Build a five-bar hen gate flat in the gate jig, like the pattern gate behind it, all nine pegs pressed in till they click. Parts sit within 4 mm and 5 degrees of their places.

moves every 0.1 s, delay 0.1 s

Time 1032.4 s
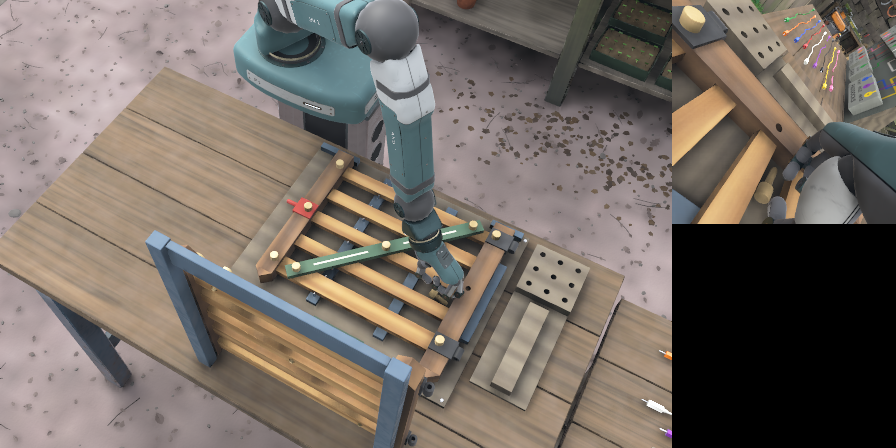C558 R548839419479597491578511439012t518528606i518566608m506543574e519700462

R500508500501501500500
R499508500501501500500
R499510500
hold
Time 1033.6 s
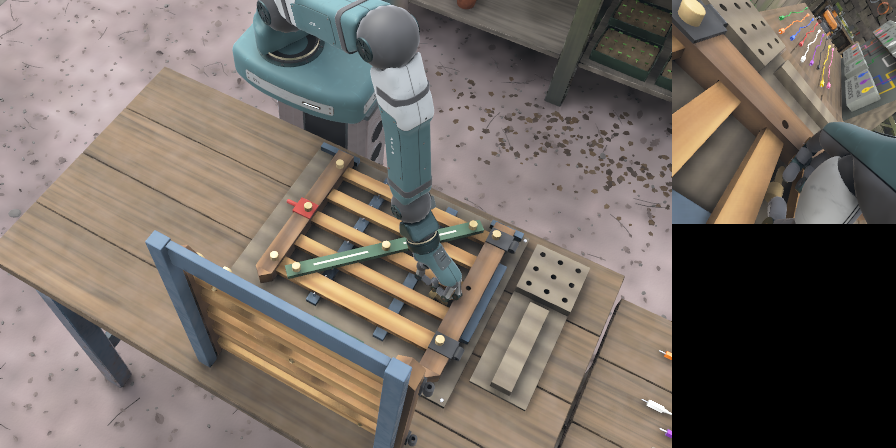C558 R549842420482598491576508436011t518528606i518564607m506543574e520703461

R499494497i499506502
hold
hold
Ri500502500
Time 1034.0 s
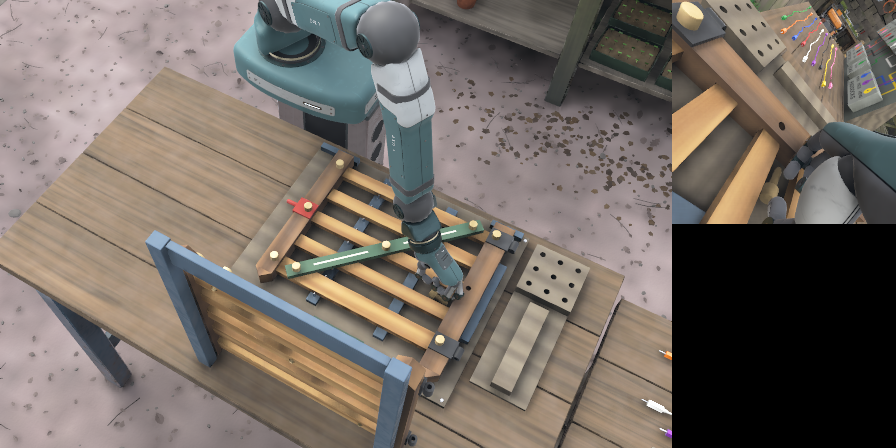C558 R549840420480598492577510437013t518528606i517569609m506543574e519701462

Ri500501499
Ri500500499
R499501500497499499500i500499499
R499501500495498498500
R499501500494497498500i500498500
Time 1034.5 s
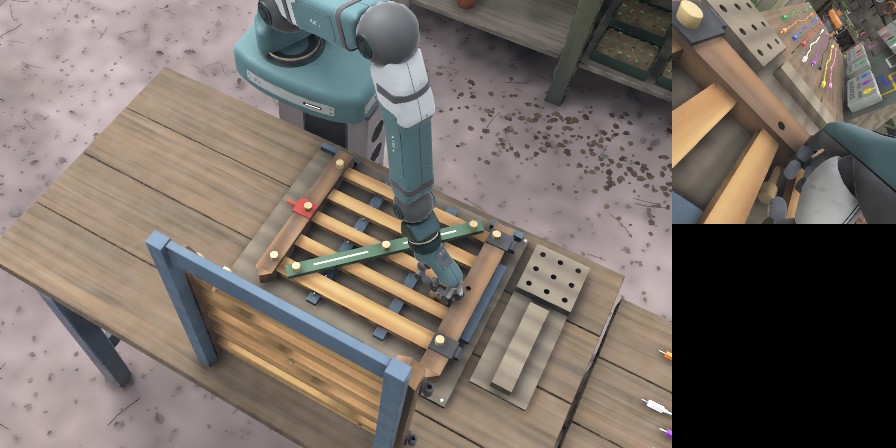C558 R548840419481598490577509437013t518528606i517569608m506543574e519701462

R498501501493497498500i500498500
R498501501493497498500
R499501500493497498500i500499500
R499502500494497498500
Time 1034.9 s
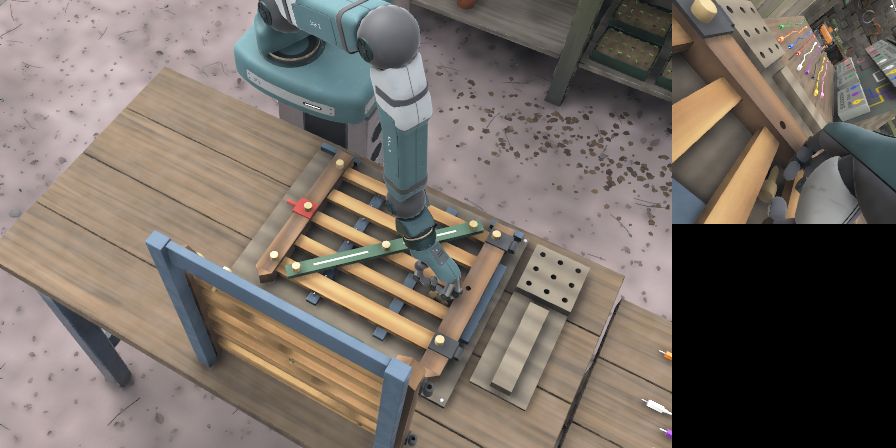C558 R548840419484597480580501440012t518528606i517567608m506543574e519703461

R499502501494498498500
R498501501493498498500
R498501500493498498500
hold
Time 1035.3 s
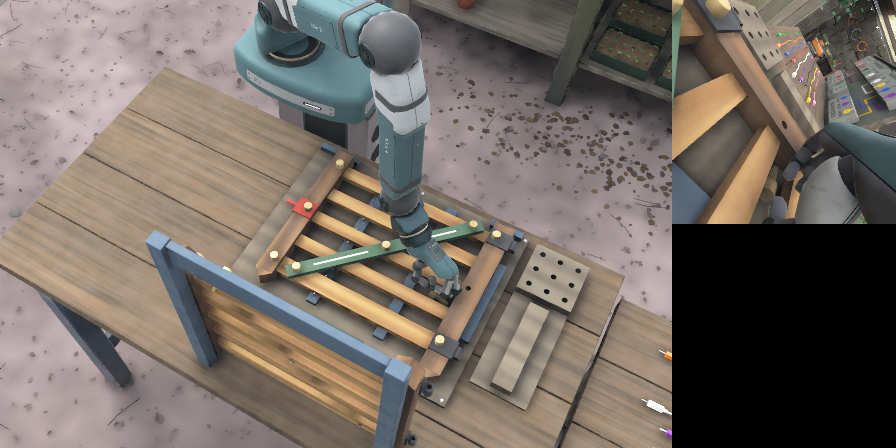C558 R548841419488595470582492443012t518528606i517567608m506543574e520705460

R500500500499499500500
hold
hold
R500503501499500499500
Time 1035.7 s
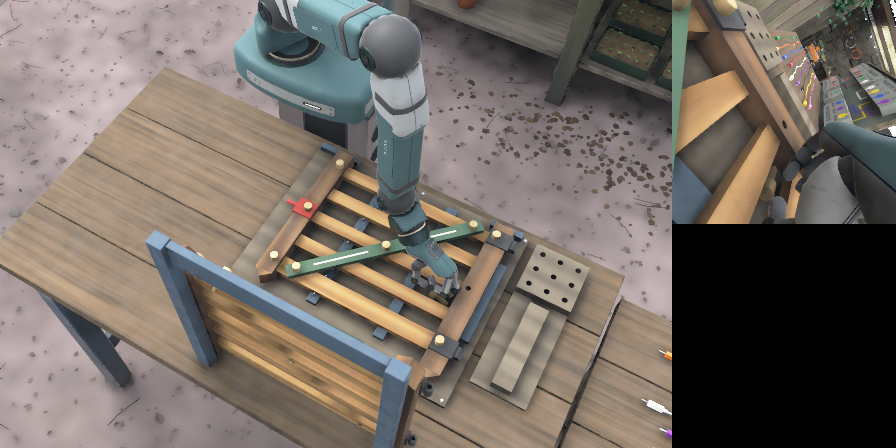C558 R548841418489594466583490445012t518528606i517567608m506543574e520706460

R501506501497500498500
R501507500497500497500
R501507500497500497500
R500505501
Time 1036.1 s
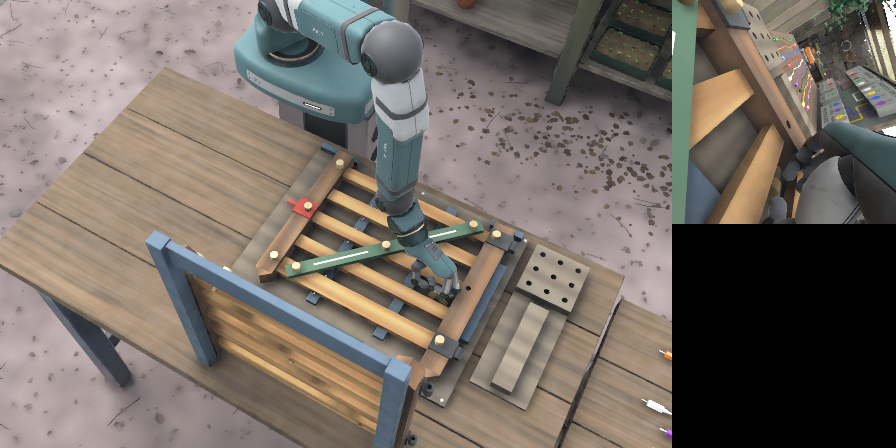C558 R548843419491593464583487445012t518528606i517567608m506543574e521709459

R499502501500500500500
R498501501501500501500
R498500501501500501500
R498500501502500501500
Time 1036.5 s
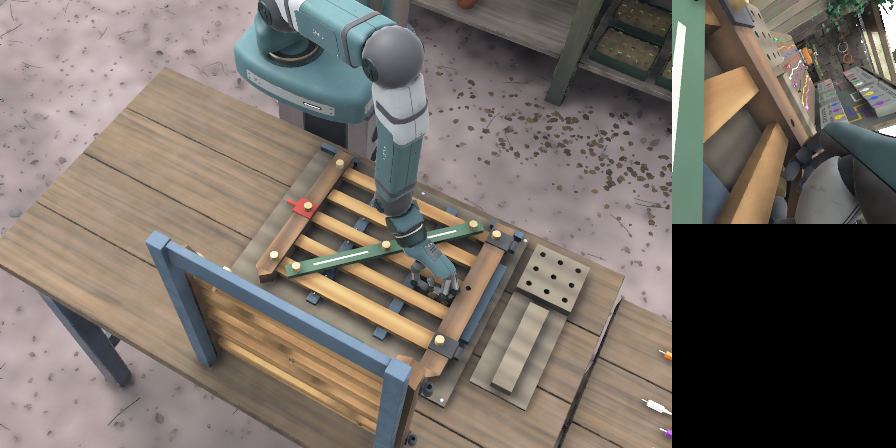C558 R548844419492593463582485445012t517528606i517567608m506543574e521711459

R499500501502500502500
R499500501502500501500
R499500501502500501500
R499500501502500501500i500498499
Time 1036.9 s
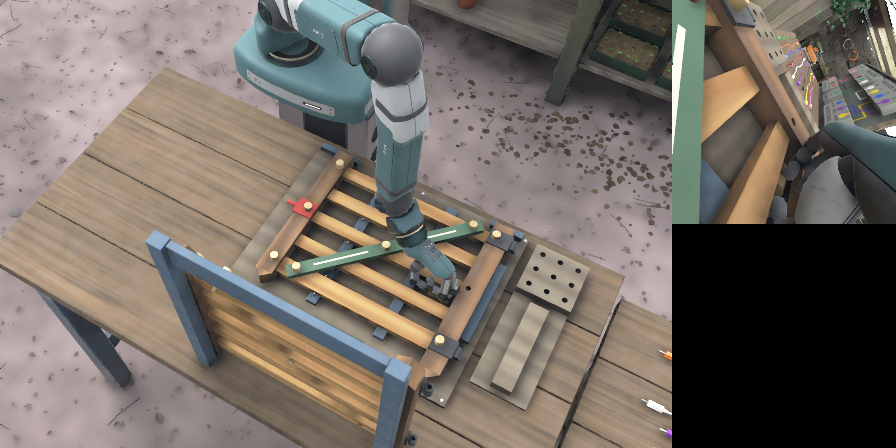C558 R547844419490593465583488445012t517528606i517567608m506543574e521709459

R499500501502500501500
R499500501502501501500
R499500500502501501500
R499499500502501501500i500500501
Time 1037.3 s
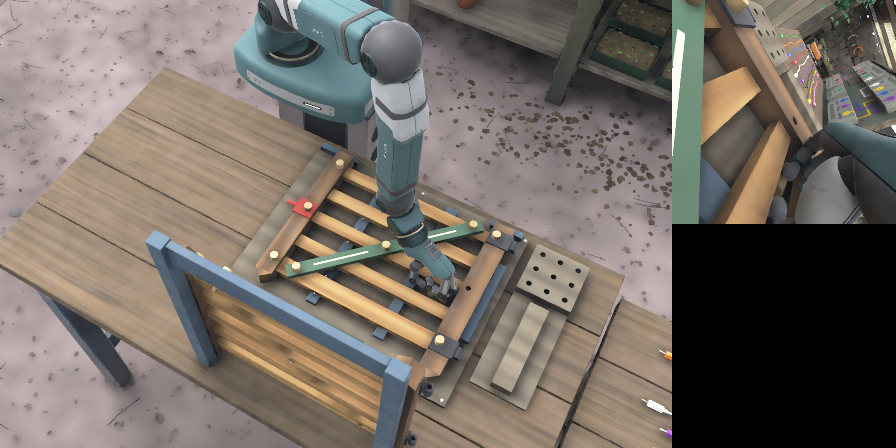C558 R547844420488594468582491444011t517528606i517566607m506543574e521708459

R499499501502500501500
R499500501502500501500
R499500501503500501500
R499500500503501501500
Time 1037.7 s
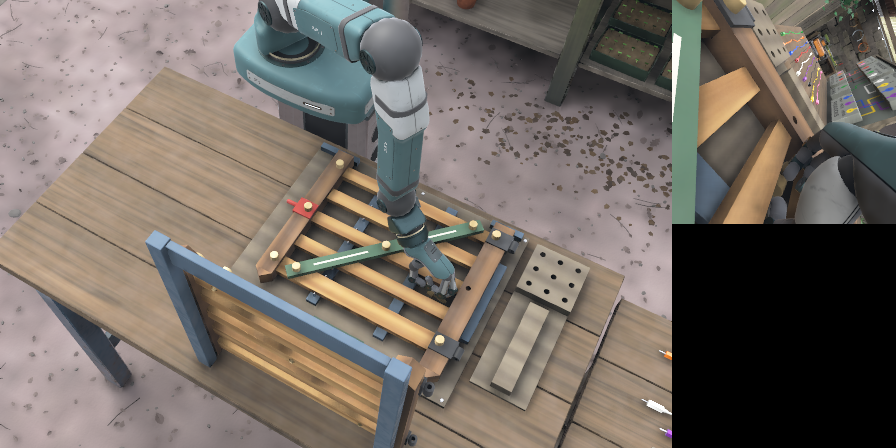C558 R547844420487595471582494443012t518528606i517566608m506543574e520707460

R499500500502501501500
R499500501502500501500
R499500501502500502500i500500499
R499500501502500501500
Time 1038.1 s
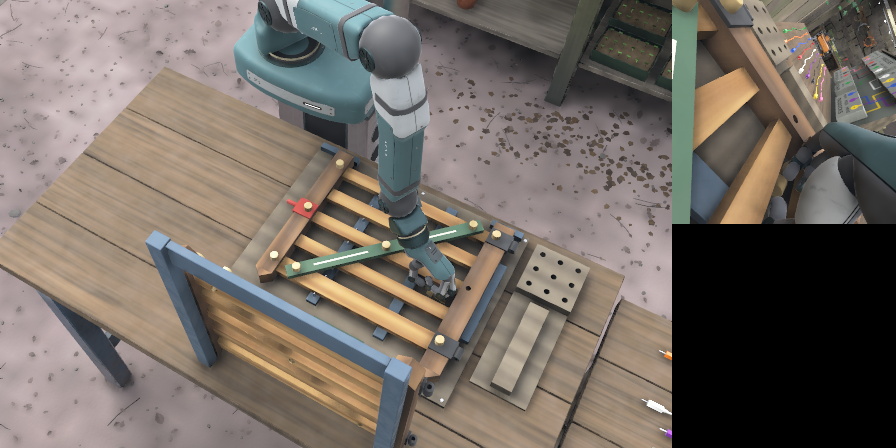C558 R546844421485596475582498442012t518528606i517566608m506543574e520706460

R498499500502501501500
R499499500503501501500
R499499500
R499499501502500501500i500500501
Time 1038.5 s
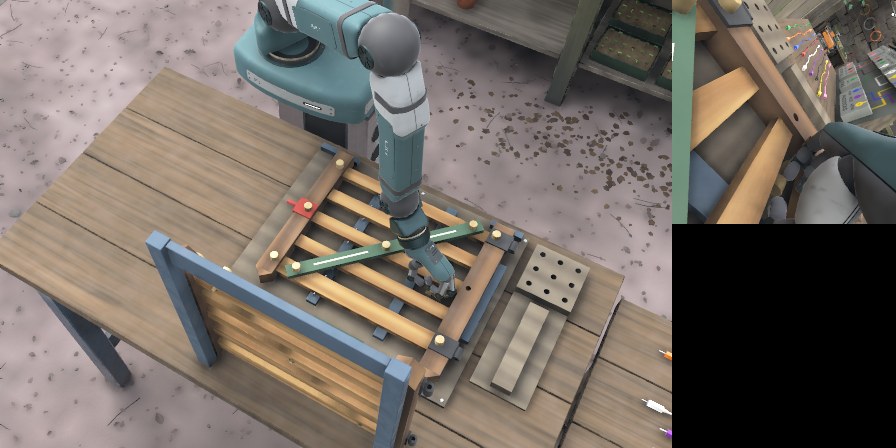C558 R546844421483596478581501442012t518528606i518566607m506543574e519705460

R499499501502500501500
R499500500502501501500
R499500500503501501500
hold
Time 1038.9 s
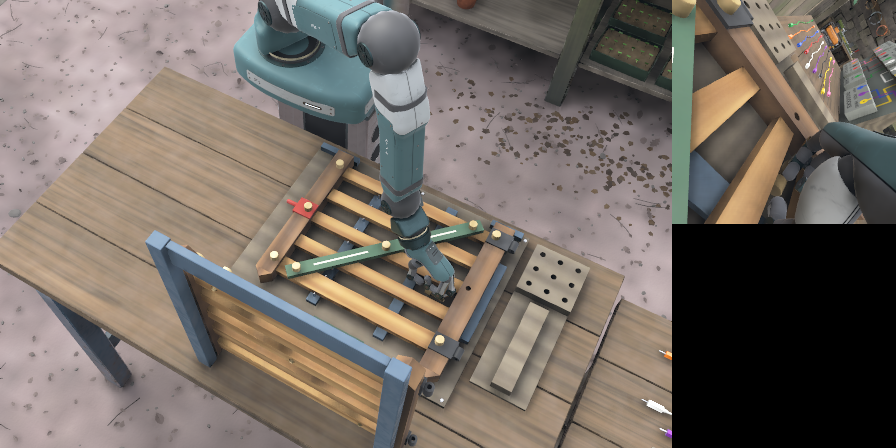C558 R545844421482597481581504441012t518528606i518566608m506543574e519704460

R499499501502500501500
R499499501502500501500
R499500500502500501500
hold
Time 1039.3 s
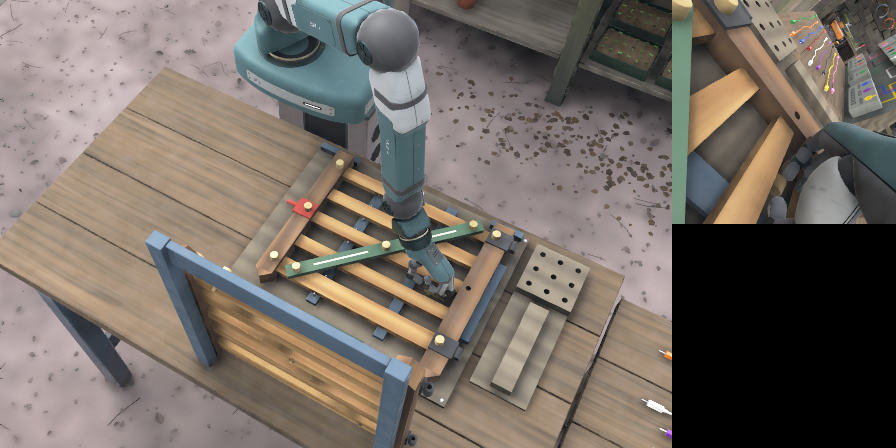C558 R545843422480597484580507441012t518528606i518566608m506543574e519704461

R500500501501500500500
hold
hold
R499500500500500500500
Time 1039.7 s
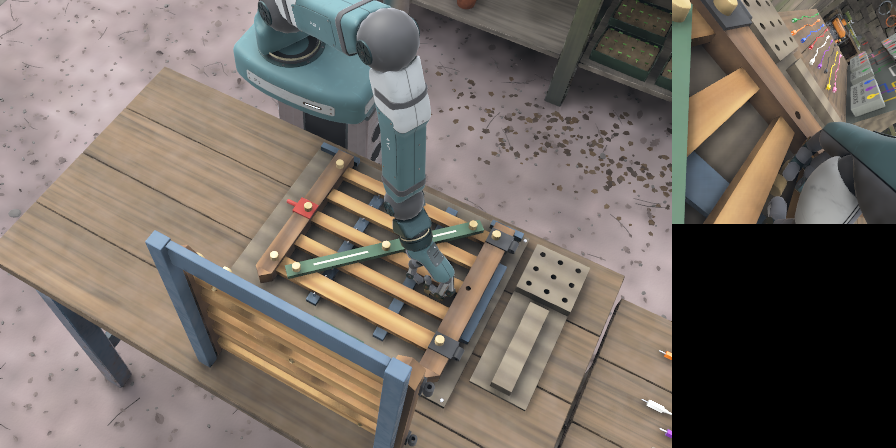C558 R545843422479597486580509441012t518528606i518566608m506543574e519703461

hold
R500500500501501500500
R502500499
R502500499502502500500
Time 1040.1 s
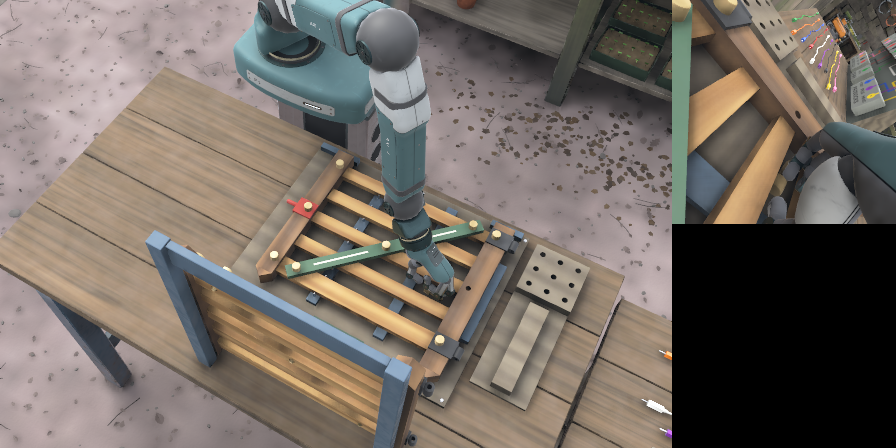C558 R545843422479597486580509441012t518528606i518566608m506543574e519703461

R502501500502502500500
R502500500502502500500
R502500500
R501500500501501500500
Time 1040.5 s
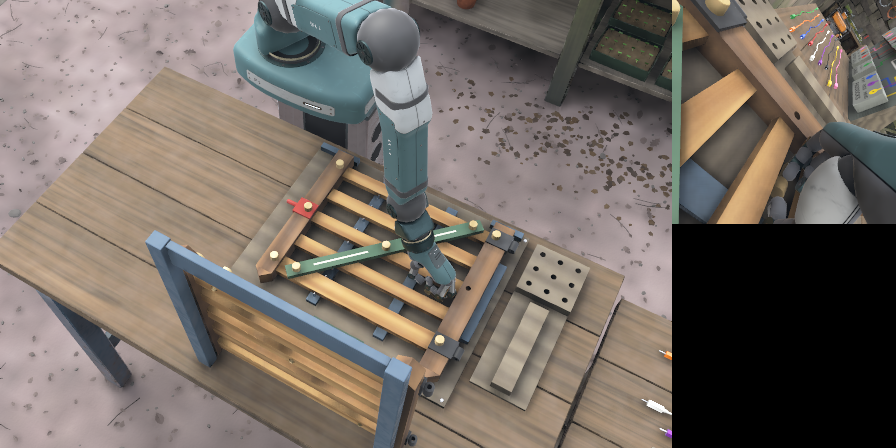C558 R546844422479597490579510439012t518528606i518566608m506543574e519704461

hold
hold
Rt500505500i500495500
hold
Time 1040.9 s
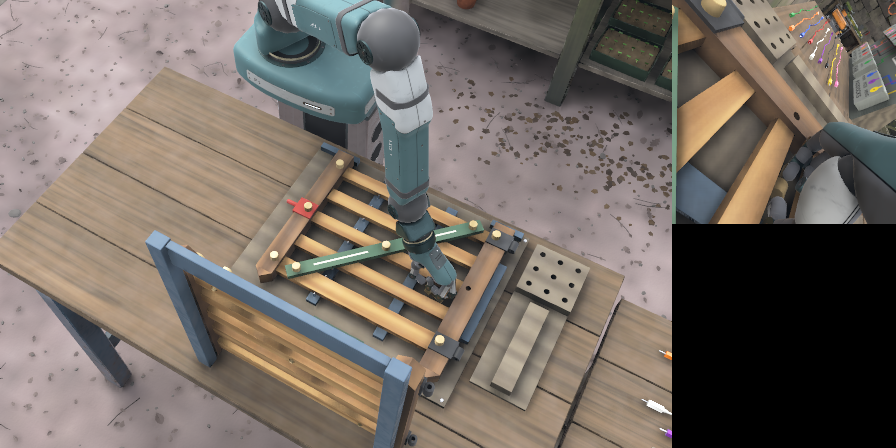C558 R546844422479597491578511438012t518528606i518566608m506543574e519704461

Ri501495500
Ri501494500
Rt500501500i501495500
Rt500502500i500495500
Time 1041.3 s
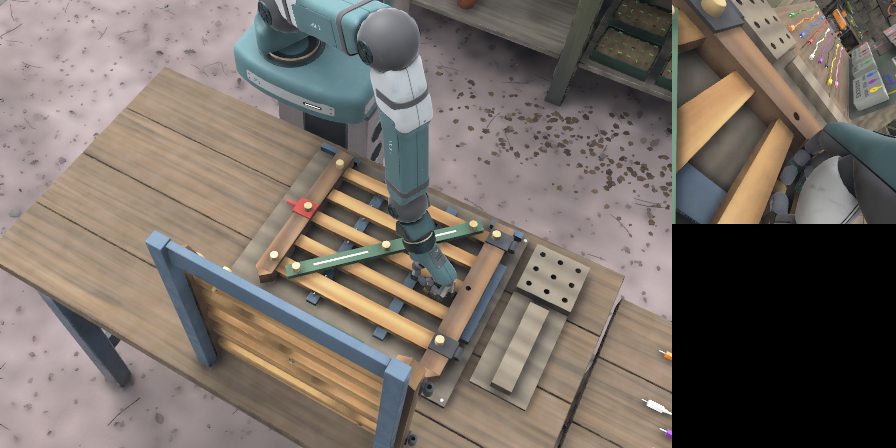C558 R546844422479597491578511438003t518533606i518559608m506543574e519704461

Rt500499499i500499499
Rt500501499i500498498m500500499
Rt501503498i501496497m500500497
Rt501505498i501495498
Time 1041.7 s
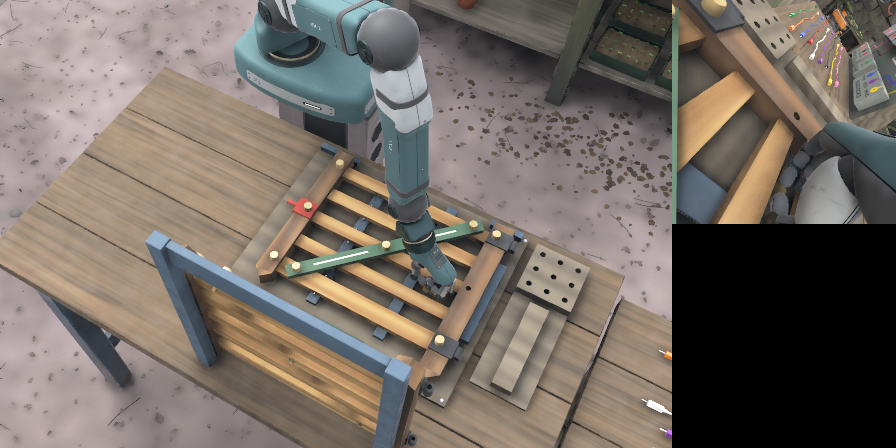C558 R546844422479597491578511438003t517532606i518557608m506543574e519704461

Rt501505497i501494497m500500497
Rt500505497m500500497
Rm500500497
Rm500500497
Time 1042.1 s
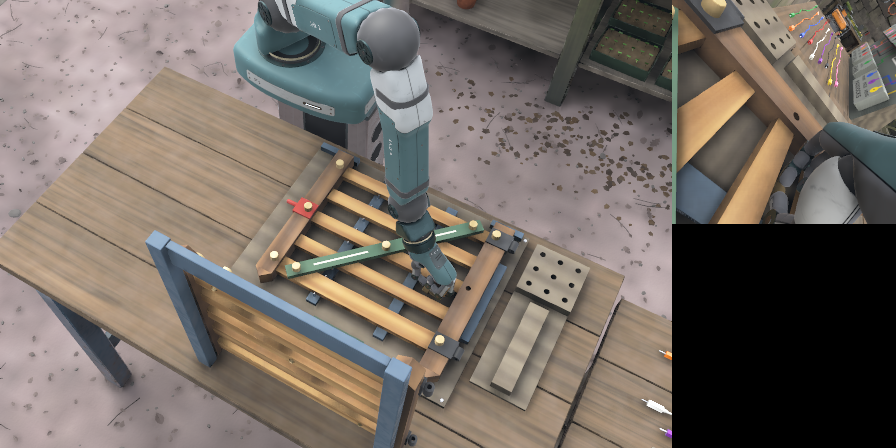C558 R546844422479597491578511438002t518533607i518558608m507544570e519703461

hold
R500499500m500500497
R500497500
R500495500m500500497
R500494500
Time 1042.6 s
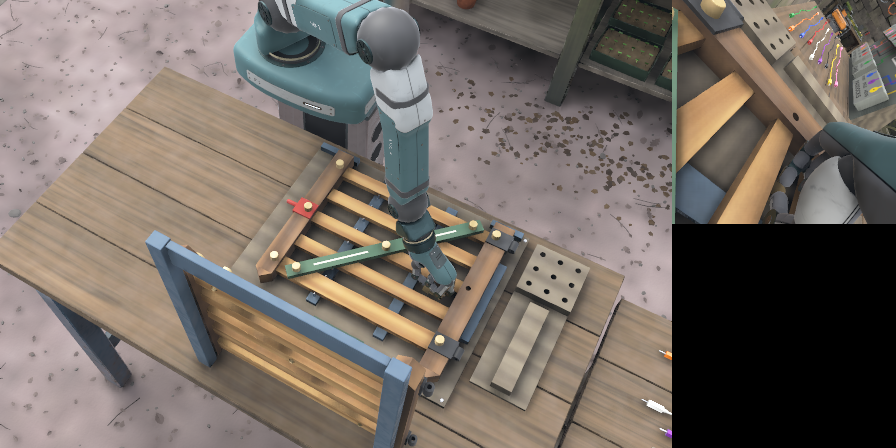C558 R546843422479597491578511438002t518533607i518558608m507544566e519703461

R500492500
R500490500m500501498
R499489500
R499489500
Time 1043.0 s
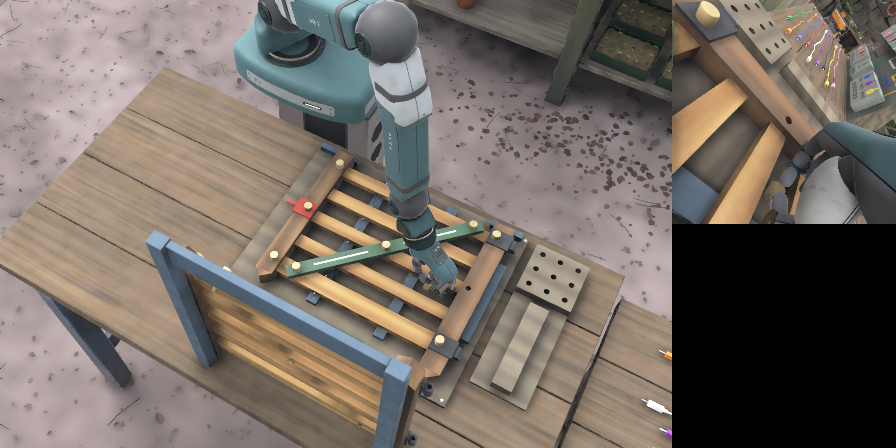C558 R546840422479597491578511438002t518533607i518558608m507544564e518700462

R500491500
hold
hold
hold
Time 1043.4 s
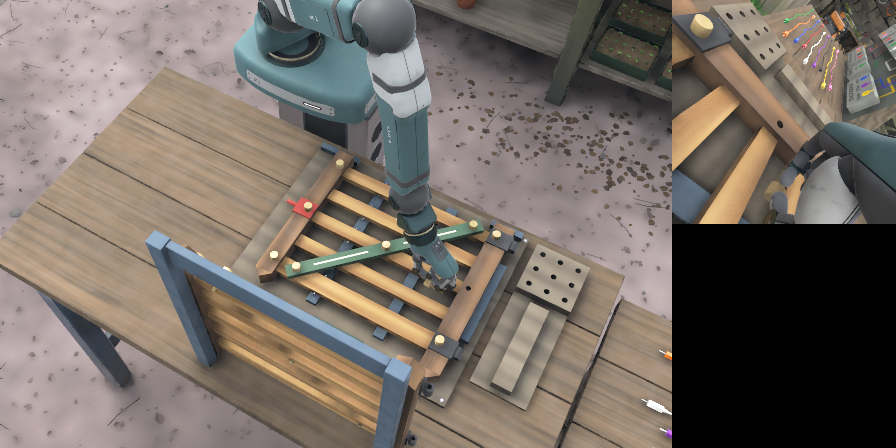C558 R546836422479597491578511438003t518533607i518558608m507545563e517697464

R495487500500501500500
R488476501500502500500
R475480502500504500500
R463489503500507500500
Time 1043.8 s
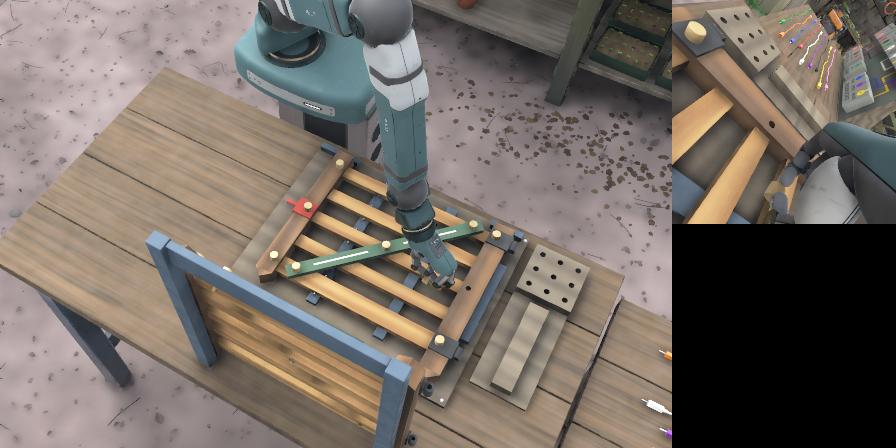C558 R545833422479597491577511437003t518533607i518558608m507545563e515692465

R458495502500508501500
R457498503500508501500
R456498504500508501500
R456499505500508501500
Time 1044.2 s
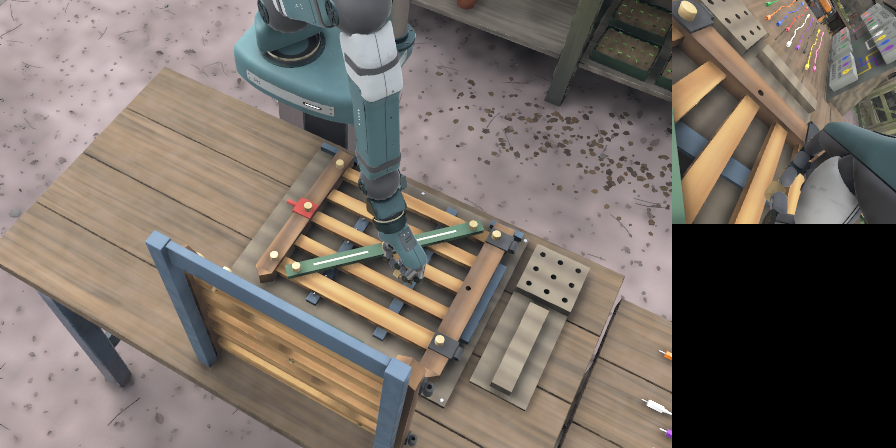C558 R527828423478597493570511429003t518533607i518558608m507545563e506688464

R456499505500508501500
R456499506500508502500
R457499508500508502500
R457500510500509501500
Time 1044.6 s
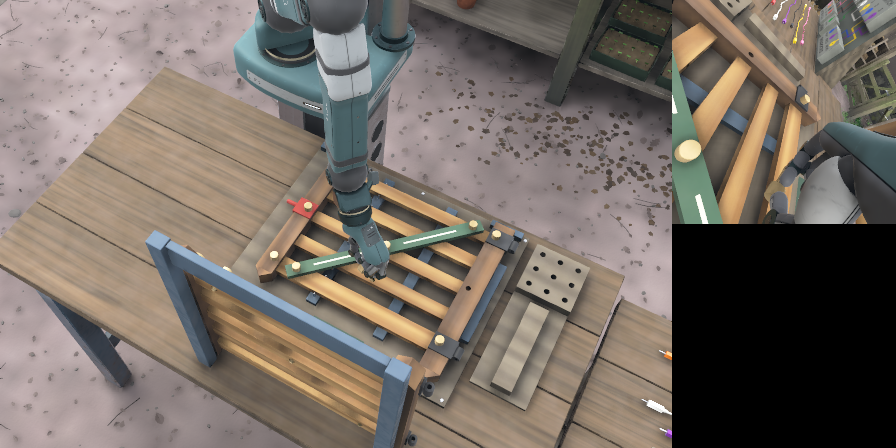C558 R511827426476597496561512422003t518533607i518558608m507545563e497685462

R457500511500509501500
R457500511500509501500
R457501511500510501500
R457502512501510501500
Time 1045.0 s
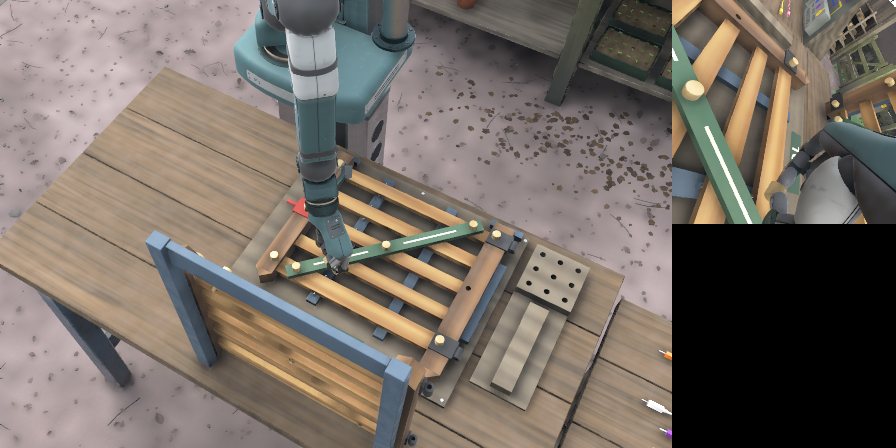C558 R491827431474597500549513414003t518533607i518558608m507545563e486684461

R458502513501510502500
R457503513500511502500
R457504512500511502500
R457505512501512502500
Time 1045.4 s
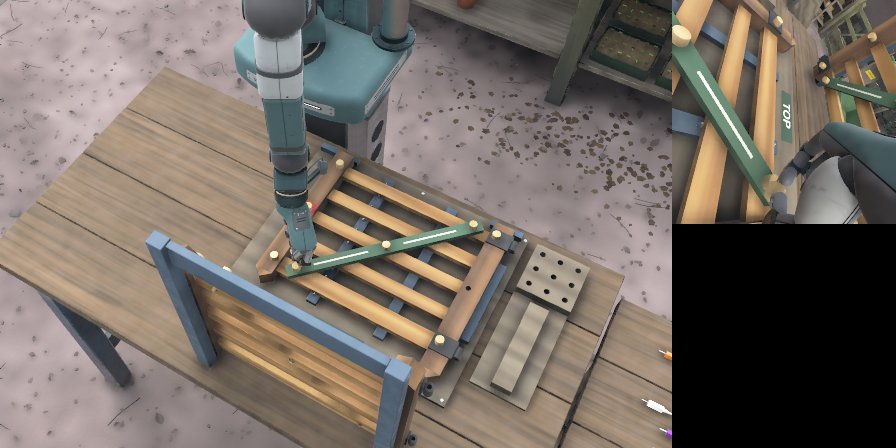C558 R474828437473596504534514407003t518533607i518558608m507545563e475685459

R457505511501512501500
R457506511500512502500
R457507510500512502500
R457508510501512501500
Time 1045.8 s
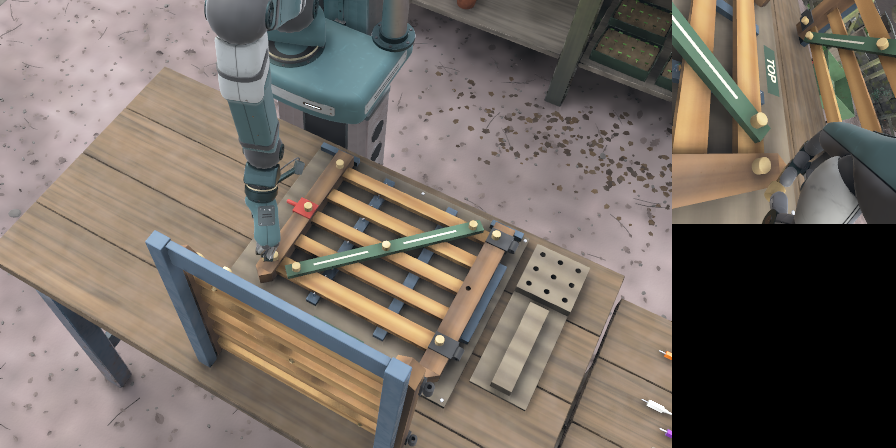C558 R458830441473596509519515403003t518533607i518558608m507545563e461687459

R457509510501512501500
R457509510501511502500
R457509510501511502500
R458509511501511501500
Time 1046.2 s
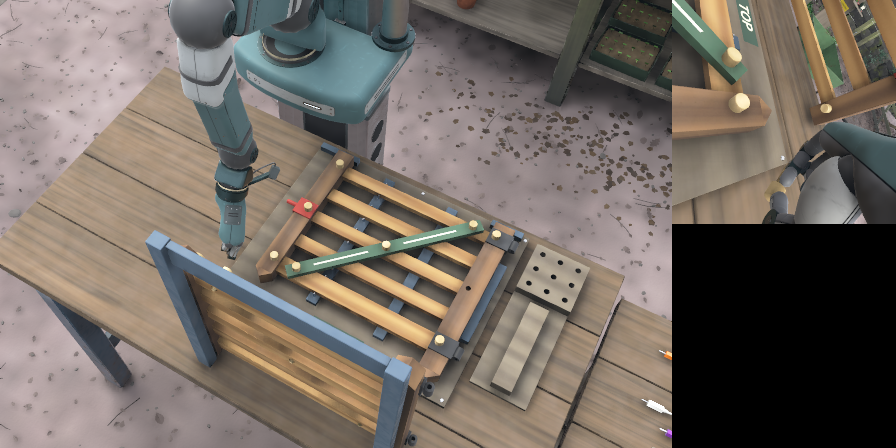C558 R438835446474595516499516401003t518533607i518558608m507545563e446691461

R458510512501511501500t499506496i501494498
R459509512501511501500
R464508511500509501500
R471507510500507501500
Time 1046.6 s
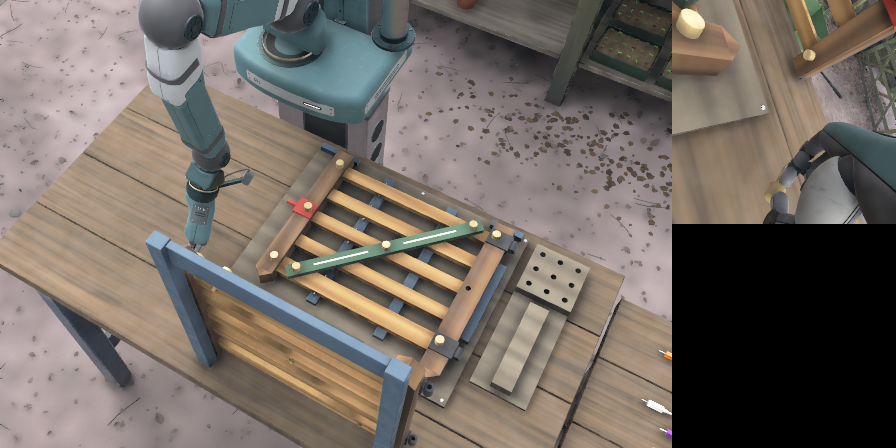C558 R421839451476595521483517403003t517534606i518558609m507545563e433695466

R483504506500504501500
hold
hold
hold
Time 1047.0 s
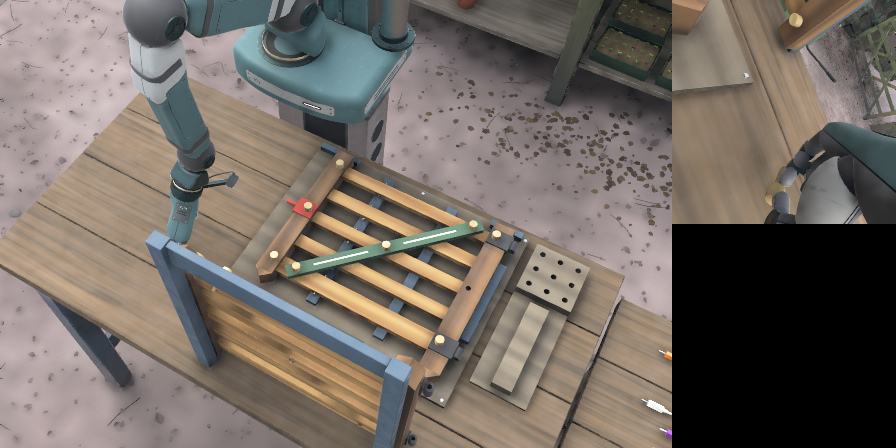C558 R413841453477594523476517404002t517534606i518558609m507545563e428697468

R499507500
R499514500
R500514500t501504498i501492496
R500509500
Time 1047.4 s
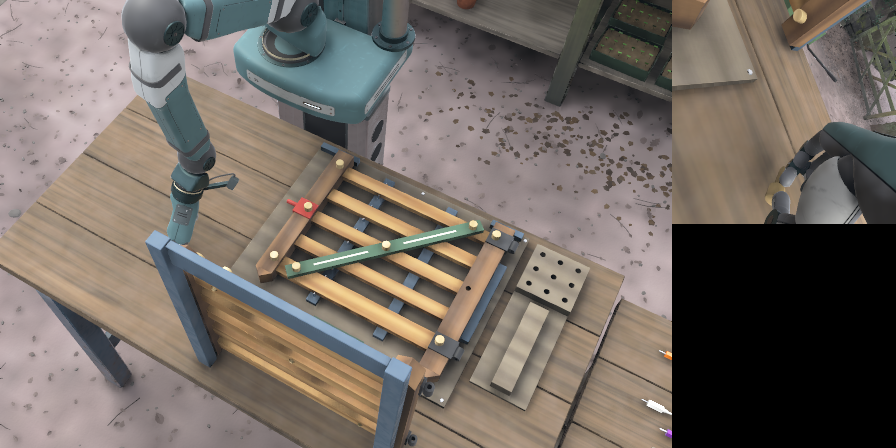C558 R413844454476594523476517404002t517534606i518558609m507545563e427700467

R501504500
R500501500
hold
hold
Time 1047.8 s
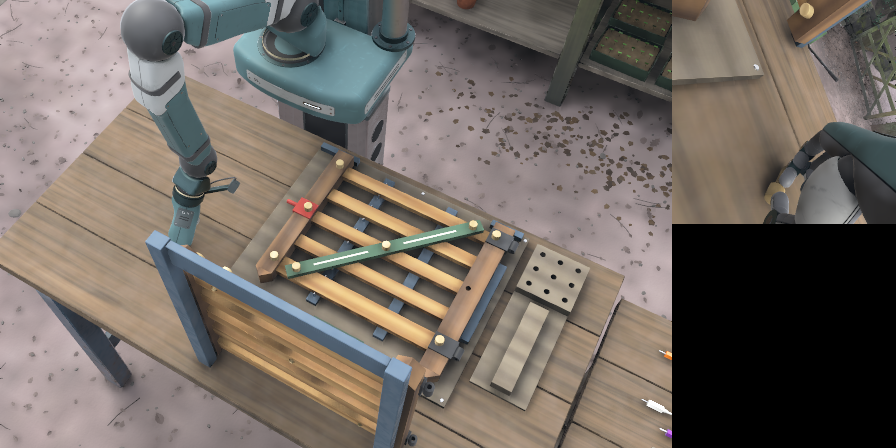C558 R413846454476594523476517404003t517533607i518558609m507545563e426702466

Rt500504498i501495497
Rt500501499i500498499
Rt500499500i500501500
Rt500496501i500503500
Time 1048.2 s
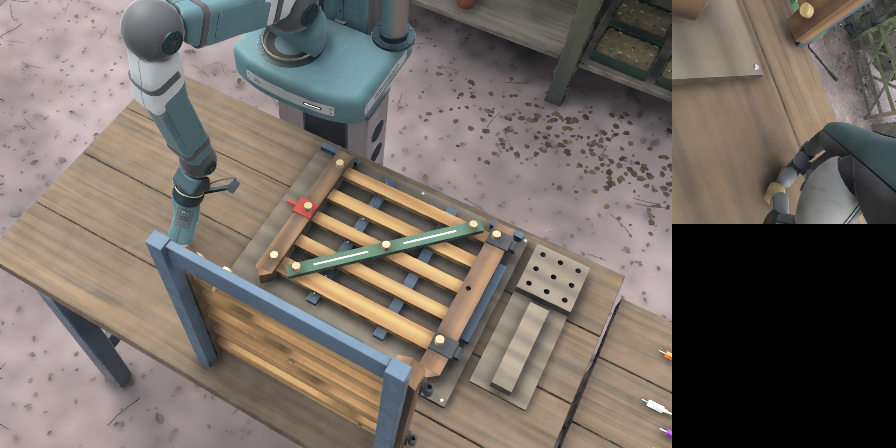C558 R413846454476594523476517404003t517533607i518558609m507545563e426702466

Rt500494501i499506500
Rt500493501i499510499m500499505
Rt500497499i499507499m500498507
Rm500499509
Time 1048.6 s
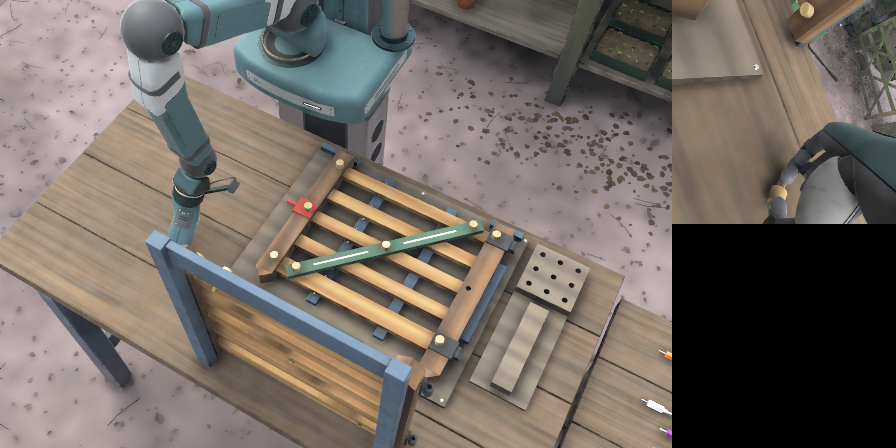C558 R413846454476594523476517404009t517529607i518562609m507545563e426702466

hold
Rm500501504
Rm500501503
hold
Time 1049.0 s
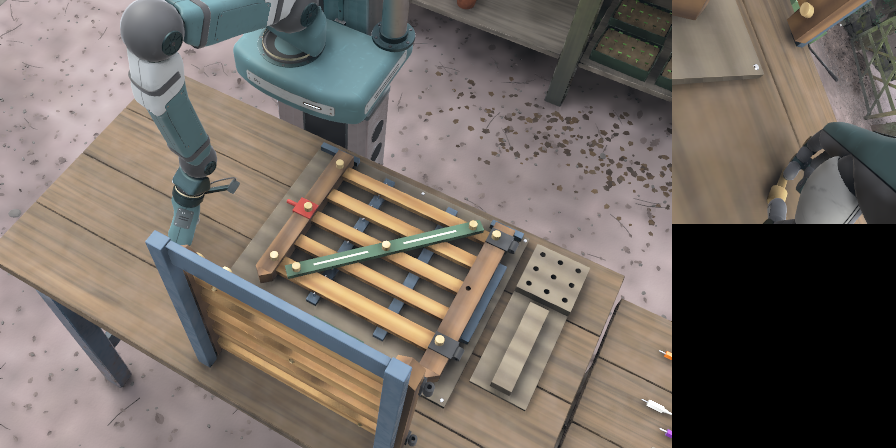C558 R413846454476594523476517404013t517527606i517567608m507543573e426702466

hold
R500490500
R500480500
R501477500
R500479500
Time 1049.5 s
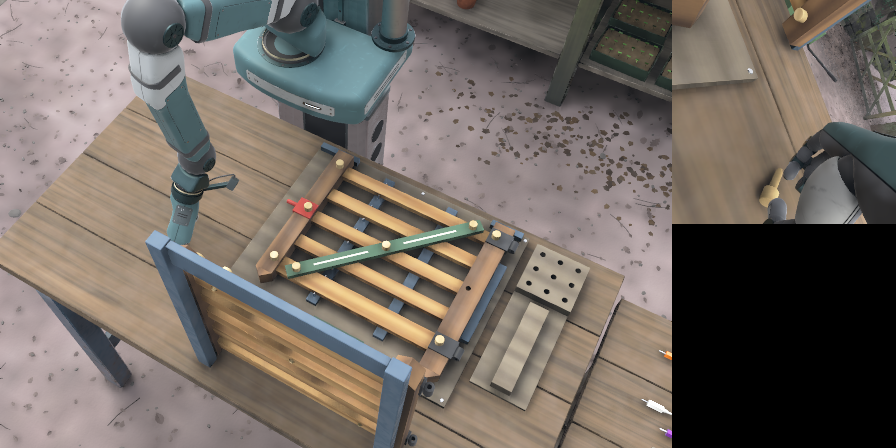C558 R413842454476594523476517404014t517527606i517567608m507544574e427698468

R500488500
R500496500
hold
hold
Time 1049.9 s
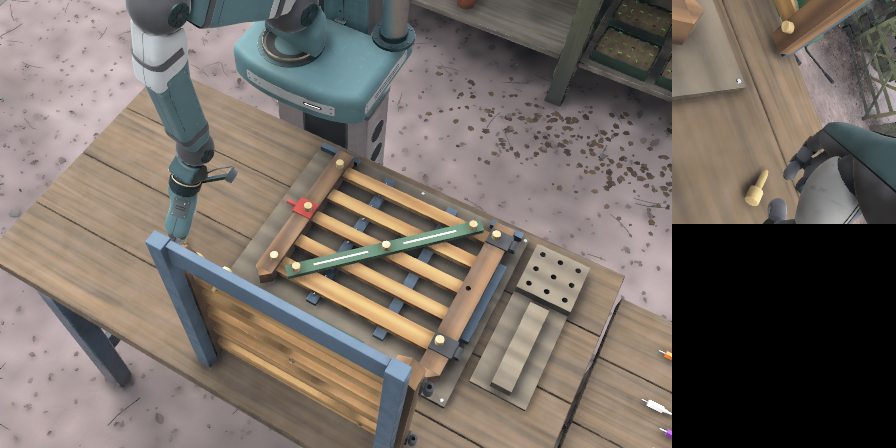C558 R413836453476594523476517404014t517527606i517567608m507544574e430692470

hold
Rt500497504i499503505
Rt501488514i498515515
Rt502474518i498529516
Rt499468513i500533509
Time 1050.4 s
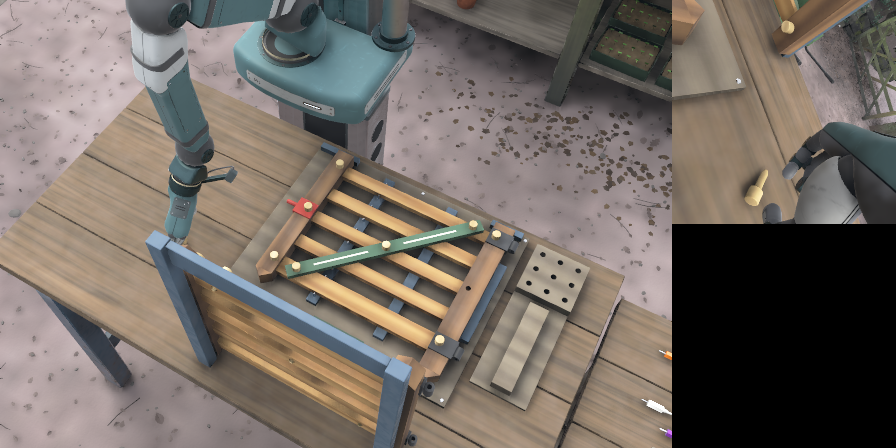C558 R413836453476594523476517404026t518520615i515577619m507544574e430692470

Rt499473504
Rt497485498
Rt498494498
Ri500501500
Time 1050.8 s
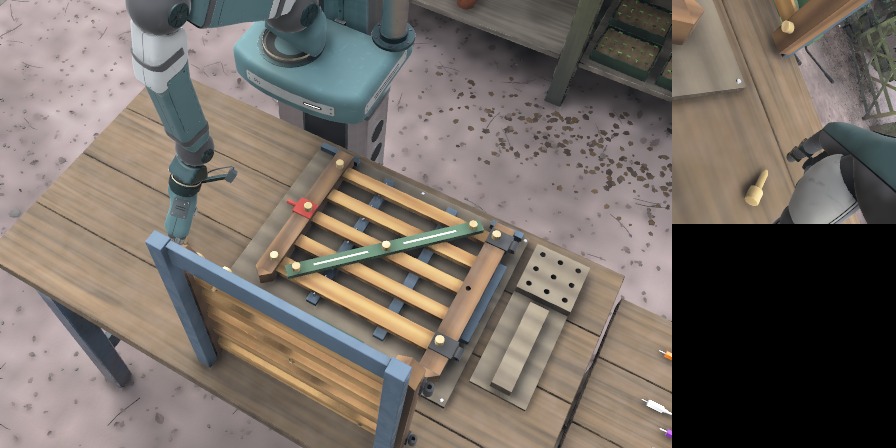C558 R413836453476594523476517404069t517490624i516605624m507544574e430692470

Rt499501500i499499500
R493500505499505499500t499517501i499488501
R484500512497512499500t500517501i500486501
R473499520494519498500t500515501i500486501
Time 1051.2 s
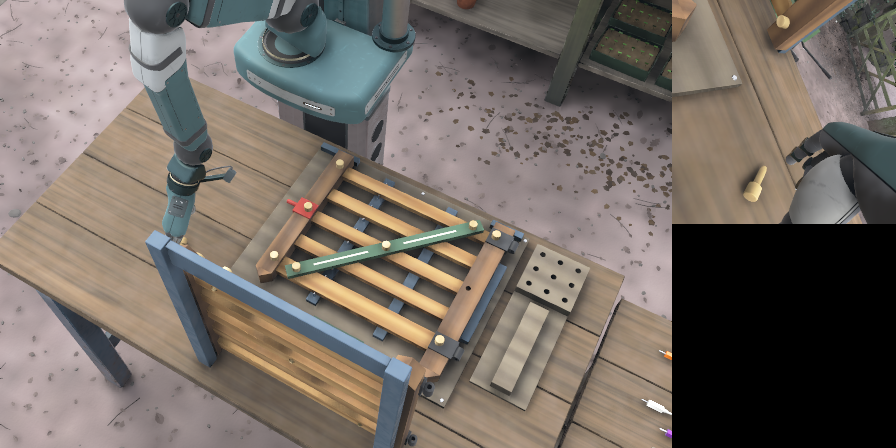C558 R411836455478595523471516406058t515497624i515598625m507544574e429692471

R464499527491526498500t500513500i500487500
R460499533490530498500t500514500i500487500
R459499537489531498500t500514500i500489500
R460499541489531499500t500511500i500488500
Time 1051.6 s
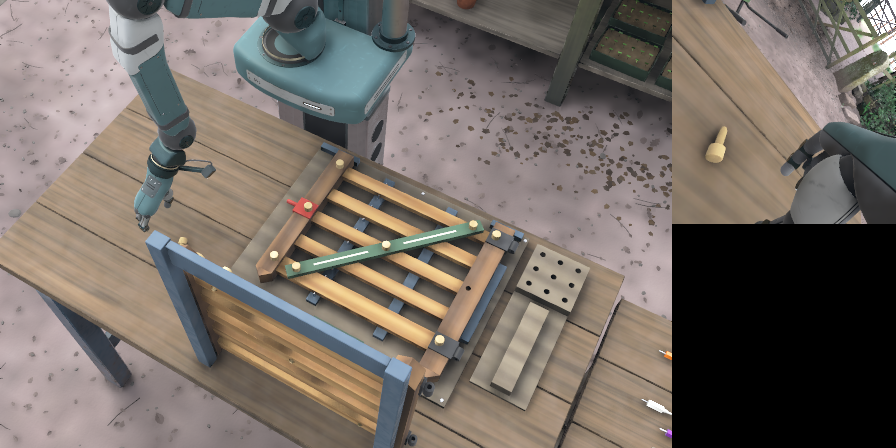C558 R399836465488598518441508419036t515512624i515583625m507544574e419694481

R460499544489531500500t500509500i500489500
R461500546488531500500t501503499i501493499m500500499
R462500548488531501500t502521494i503478494m500500497
R463499551488531502500t501505499i501493499m499500500
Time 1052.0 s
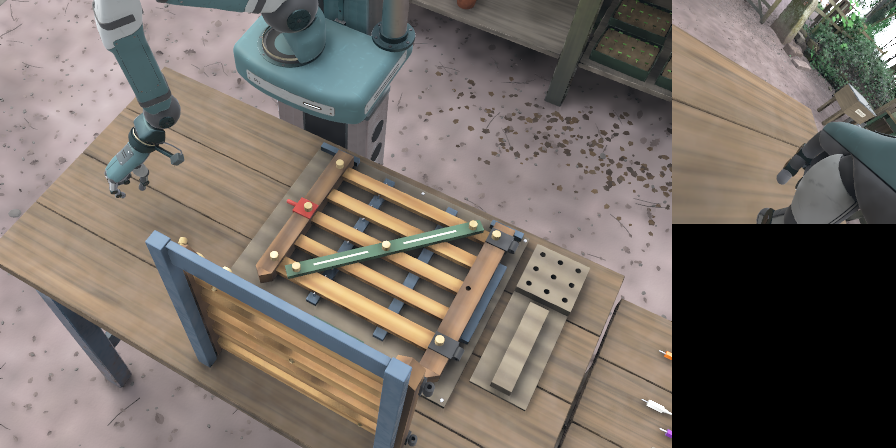C558 R381836484495600502409496460017t515524624i516569625m507544574e409696496

R465500554488531502500t501521494i502480494m500500498
R466500556488530503500t499493502i498507502m500500502
R467500557488529504500t499491503i498510503
R469500558488528504500
